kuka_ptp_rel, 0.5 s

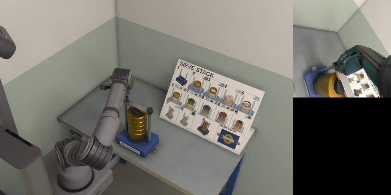R joints 114 54 131 122 -37 62 -3, 373 -20 242, -1 -1 -100, 89 46 -1, 17, tips 13 25 104, 18 54 105, 3 55 105. Torso joints 427. Base. Camera -506 -712 1207, 63 42 -65, 56 -83 1

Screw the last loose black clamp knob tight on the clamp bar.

PTP_REL {A1 -0.29, A2 -19.70, A3 9.78, A4 -4.23, A5 -13.24, A6 21.63, A7 72.29}
GRIP(1.8)
SET_thumb({thumb_x -0.4, thumb_y -4.5, thumb_z 2.6})
SET_index({index_x -0.1, index_y 1.7, index_z 1.0})
SET_middle({middle_x -0.3, middle_y 0.5, middle_z -0.1})
